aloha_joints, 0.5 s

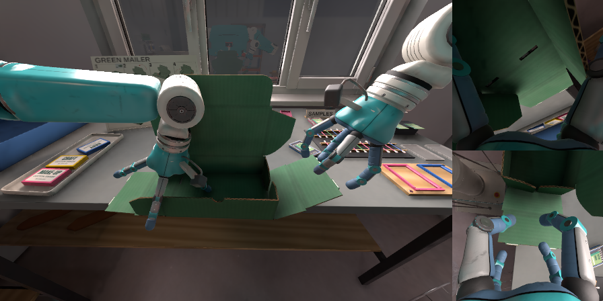R joints 37 52 -40 117 75 -82 97, 390 -187 855, 2 38 -93, 79 -58 -22, 51, tips 0 -31 123, 31 0 123, 0 34 123, -59 0 123. L joints 61 26 -75 91 59 -103 80, 407 146 768, -1 35 -94, -100 -7 -2, 126, tips 0 102 103, 103 0 102, 0 -101 103, -97 0 108. Torso joints 432. Base. Head 0 35. Camera 164 0 1042, 82 0 -57, 0 -100 0
[1.058, 0.451, -1.302, 1.593, 1.027, -1.793, 1.399, 1.00, 0.000, 0.102, 0.103, 0.103, 0.000, 0.102, 0.000, -0.101, 0.103, -0.097, 0.000, 0.108, 0.647, 0.902, -0.692, 2.049, 1.302, -1.439, 1.689, 0.40, 0.000, -0.031, 0.123, 0.031, 0.000, 0.123, 0.000, 0.034, 0.123, -0.059, 0.000, 0.123, 0.432, 0.000, 0.000, 0.000, -0.001, 0.611]

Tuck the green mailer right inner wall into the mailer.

[1.059, 0.433, -1.319, 1.558, 1.030, -1.800, 1.380, 1.00, 0.001, 0.101, 0.104, 0.095, 0.000, 0.110, 0.001, -0.102, 0.103, -0.096, 0.000, 0.109, 0.430, 1.034, -0.540, 1.927, 1.472, -1.287, 1.507, 0.37, 0.000, -0.030, 0.123, 0.030, 0.000, 0.124, 0.000, 0.030, 0.123, -0.035, 0.000, 0.123, 0.432, 0.000, 0.000, 0.000, -0.001, 0.611]
